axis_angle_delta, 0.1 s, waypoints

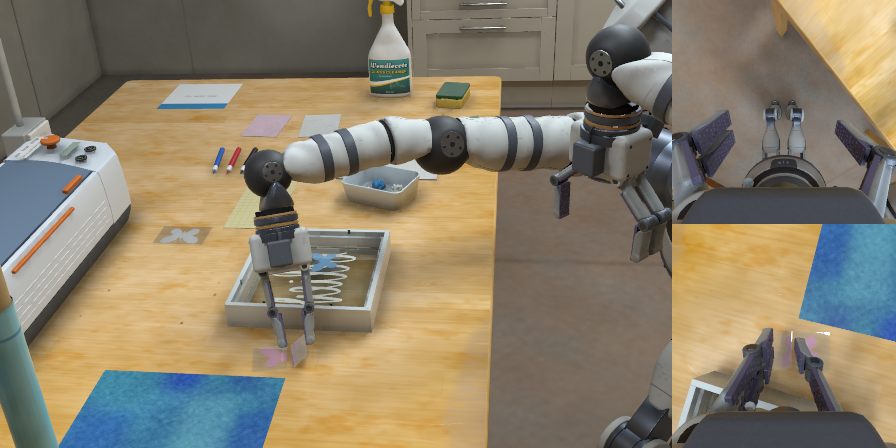R 631 -295 43, 18 42 -89, 87 -50 -6, 27. L 343 -1 218, 0 0 -100, 0 -100 0, 120. Camera 1111 598 773, -47 -74 -48, -82 57 -8

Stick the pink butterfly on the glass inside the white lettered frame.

right position: 0.5 -0.3 0.4; rotation: -0.40 -0.91 0.08 0.6; gripper: 2.6
left position: 0.0 -0.1 0.0; rotation: 0.66 0.71 -0.24 0.2
